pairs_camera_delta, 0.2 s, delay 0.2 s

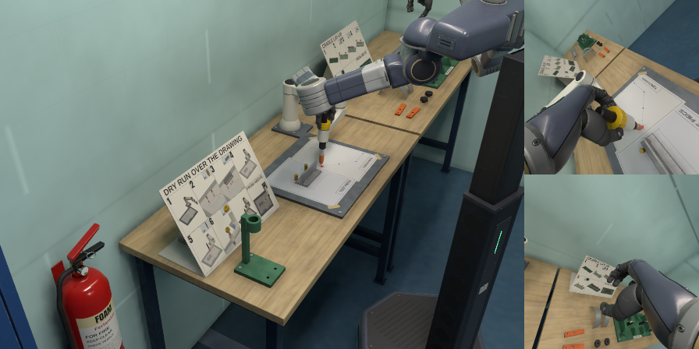R 605 -637 2120, -20 63 75, -56 -70 43, 41, tips 15 19 124, 23 74 125, 6 75 125, -10 40 66, -22 39 59. L 229 -192 1996, 0 83 56, -66 42 -62, 41, tips 16 -19 124, 24 -75 125, 6 -75 125, -10 -42 56, -22 -42 51. Base. Camera 1161, 0 -83 -56

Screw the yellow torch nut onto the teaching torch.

R: position x=+0 y=+0 z=+1 grip=-1 thumb thumb_x=+0 thumb_y=-1 thumb_z=+0 index index_x=+0 index_y=+0 index_z=+0 middle middle_x=+0 middle_y=+1 middle_z=+0 ring ring_x=+0 ring_y=+0 ring_z=+0 little little_x=+1 little_y=+0 little_z=+0 | L: position x=+1 y=+0 z=+2 rotation rx=+0.0 ry=+40.9 rz=+27.8 grip=-15 thumb thumb_x=+0 thumb_y=-17 thumb_z=-3 index index_x=-1 index_y=+8 index_z=-1 middle middle_x=+0 middle_y=+7 middle_z=-2 ring ring_x=+0 ring_y=+0 ring_z=+0 little little_x=+1 little_y=+1 little_z=+1 | base forward=+0 left=+0 turn_left=+0.0
